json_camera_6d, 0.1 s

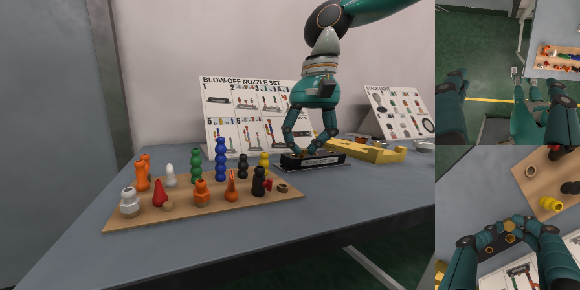R 196 5 328, -3 97 25, -96 -9 27, 11, tips 0 -13 145, 12 15 147, -12 14 146. L -335 -221 140, 0 97 26, 96 -7 26, 126, tips 0 75 145, 12 -74 147, -12 -74 147. Base. Head -16 15. Camera 161, 0 -97 -26
{"right": {"position": [0.196, 0.005, 0.328], "rotation": [-0.281, 0.233, -0.931, -0.960, -0.094, 0.266], "gripper": 0.011, "thumb": [0.000, -0.013, 0.145], "index": [0.012, 0.015, 0.147], "middle": [-0.012, 0.014, 0.146]}, "left": {"position": [-0.335, -0.221, 0.140], "rotation": [-0.271, -0.247, 0.930, 0.963, -0.069, 0.262], "gripper": 0.126, "thumb": [0.000, 0.075, 0.145], "index": [0.012, -0.074, 0.147], "middle": [-0.012, -0.074, 0.147]}, "base": [0.000, 0.000, 0.000], "head": [-0.273, 0.261]}

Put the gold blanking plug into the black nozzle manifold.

{"right": {"position": [0.229, -0.009, 0.359], "rotation": [-0.040, 0.250, -0.967, -0.999, -0.041, 0.031], "gripper": 0.000, "thumb": [0.000, 0.011, 0.132], "index": [0.012, -0.004, 0.138], "middle": [-0.012, -0.005, 0.138]}, "left": {"position": [-0.335, -0.221, 0.140], "rotation": [-0.271, -0.247, 0.930, 0.963, -0.069, 0.262], "gripper": 0.126, "thumb": [0.000, 0.075, 0.145], "index": [0.012, -0.074, 0.147], "middle": [-0.012, -0.074, 0.147]}, "base": [0.000, 0.000, 0.000], "head": [-0.273, 0.260]}
